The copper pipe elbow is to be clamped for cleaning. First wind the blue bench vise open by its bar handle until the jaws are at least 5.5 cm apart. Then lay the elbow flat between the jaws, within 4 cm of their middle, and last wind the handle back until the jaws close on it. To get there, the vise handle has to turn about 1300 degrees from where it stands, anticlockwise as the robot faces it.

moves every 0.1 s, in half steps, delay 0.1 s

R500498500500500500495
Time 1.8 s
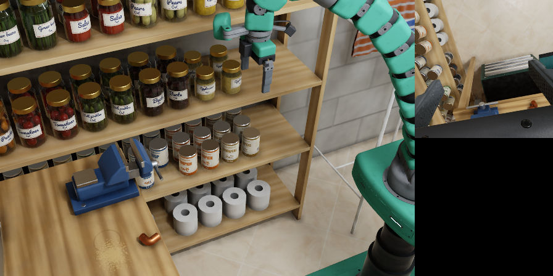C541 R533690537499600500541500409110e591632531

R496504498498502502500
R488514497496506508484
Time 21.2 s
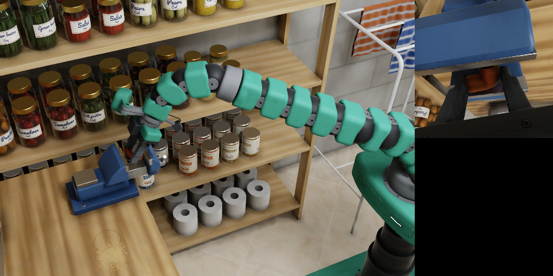C541 R445744518453587487541508409040e536693524

R498522500502500496500
R498514502
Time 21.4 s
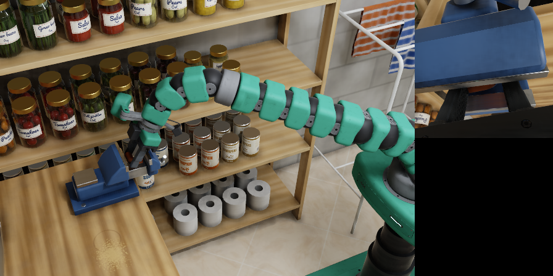C541 R445748518454588488540508409040e535696523

R500504500500500500518
hold
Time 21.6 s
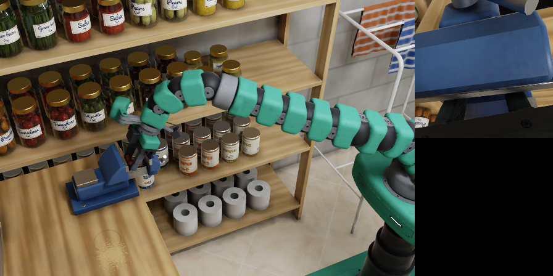C541 R444751519455589488540508409040e534699523

R500496500
hold
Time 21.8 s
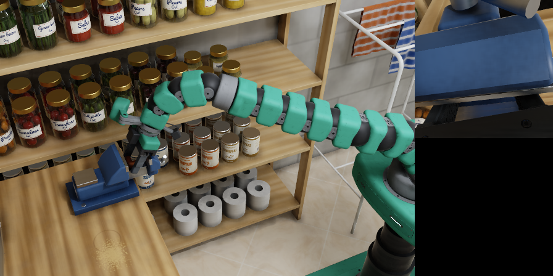C541 R444751518456589488540508409058e533699523

hold
hold
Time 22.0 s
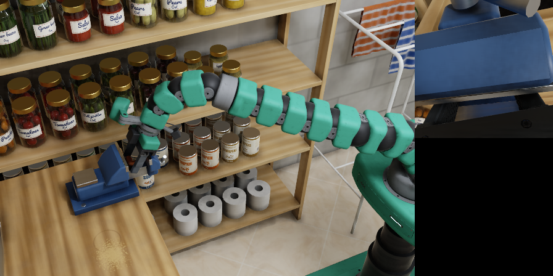C541 R444751519455589488540508409058e533699523

R504482500
R506464500
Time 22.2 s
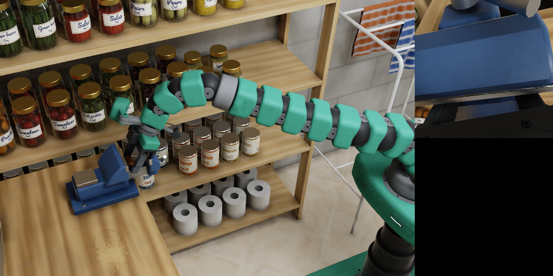C541 R444751519456589488540508409058e533699523

R512446501496504504500
R516440503492508508495
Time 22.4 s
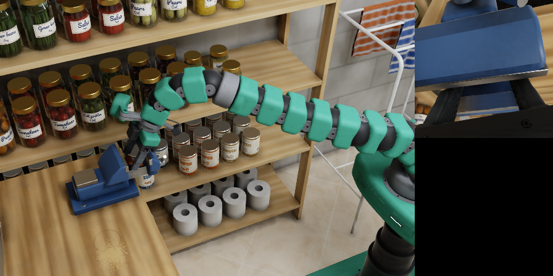C541 R445746519455588488540508409058e534698523

R522442505493512510500
R522460507493514512500e550430501
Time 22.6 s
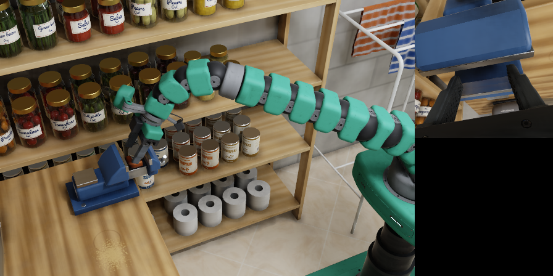C541 R447740519451586487536507407053e538690524

R524470503493514514487e552442501
R531478508491514517500e557448515
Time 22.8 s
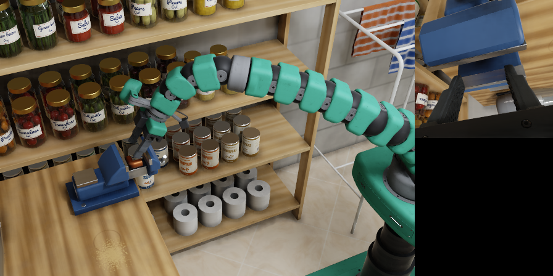C541 R449737519446583487531506405041e543682524

R535484512493512516500e562452524
R541488512493512516486e562462530
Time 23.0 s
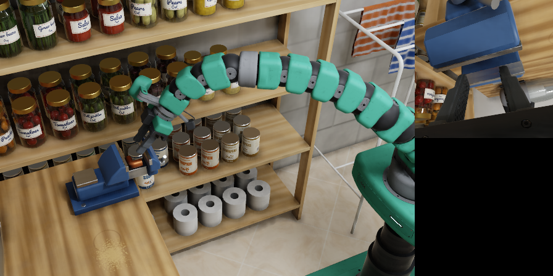C541 R452735521440579488525504403040e550676526

R543490514493512518500e564472540
R545492513493510522500
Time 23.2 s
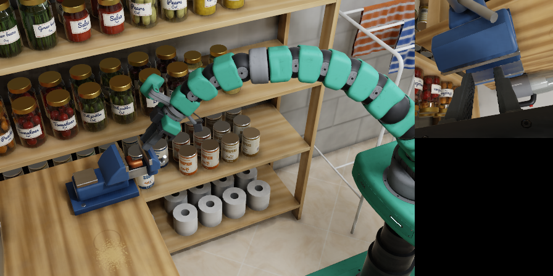C541 R456734522434574489520503402026e557671529

R547496511493508524486e559482545
R547500513493504524500e553490545
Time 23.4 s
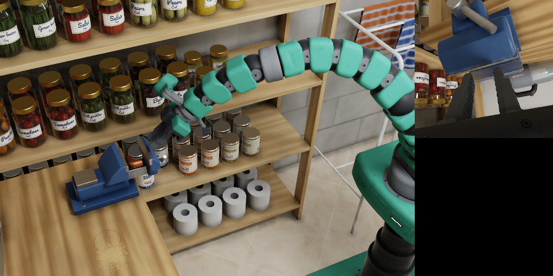C541 R461734523426567490516503401013e564668534

R547502509493498524500
R547514511492494527488
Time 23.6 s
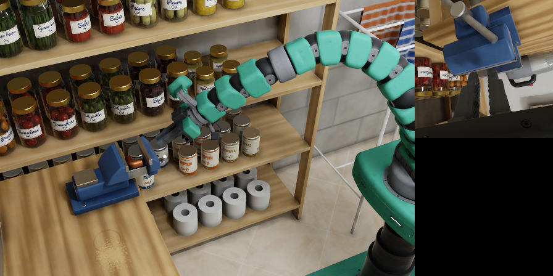C541 R466734524420559489515502401012e570666538

R547528507492490529500
R534542500492484529500e512558567
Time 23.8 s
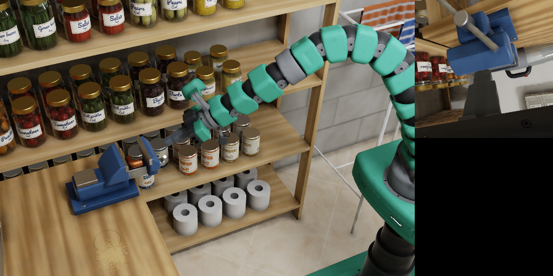C541 R471736525414549486517502401000e574666539

R518552491490480529500e495586584
R505560486490478527500e481600579
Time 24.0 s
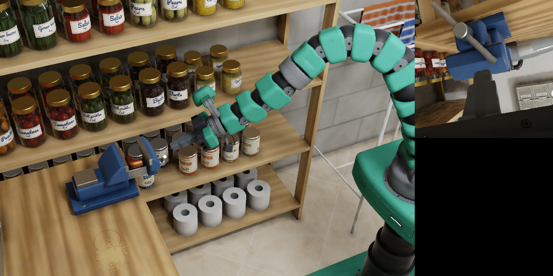C541 R475741524410539480522501403000e576670544

R499560482490476527500e468602564
R489550483491478523500e460590542
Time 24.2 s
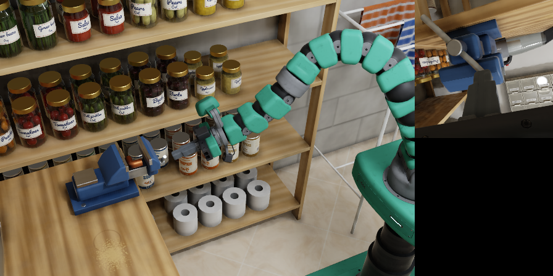C541 R475748522409529471530501405000e574681552

R475544481493482516500
R467528484497490510500
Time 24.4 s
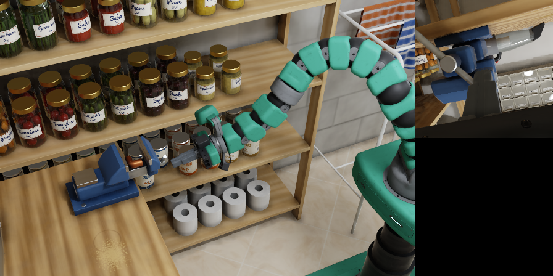C541 R474753519409521463538500407000e570690556

R469516492498496506500
R482506497500500502500
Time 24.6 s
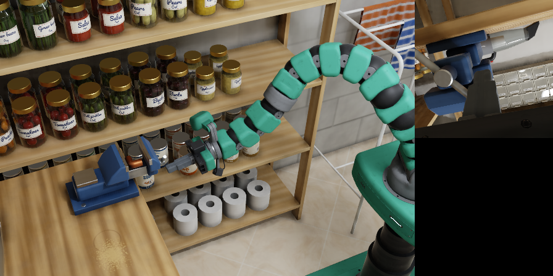C541 R470755517410517460541500409000e565696556

hold
hold
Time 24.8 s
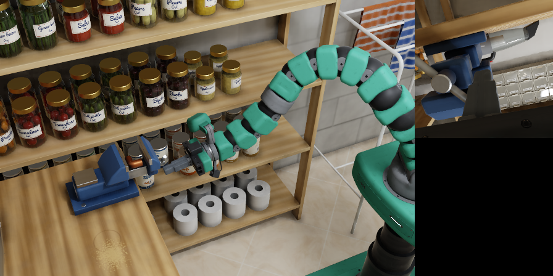C541 R468756516410517459541500409000e563697555

R498498504
hold
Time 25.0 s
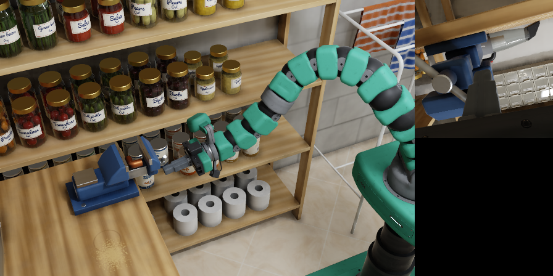C541 R468756516410517460541500409000e563697555

R498494506
R495484512
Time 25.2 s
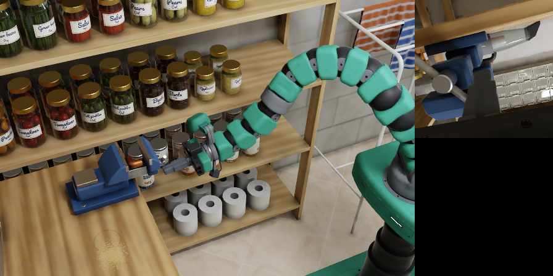C541 R468756516410517460541500409000e563697554

R487470525
R480454541
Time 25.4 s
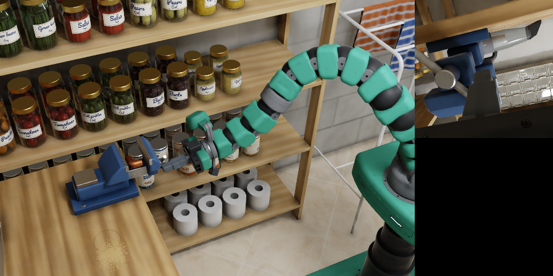C541 R467754518410517460541500409000e563696555

R473458560
R468480574
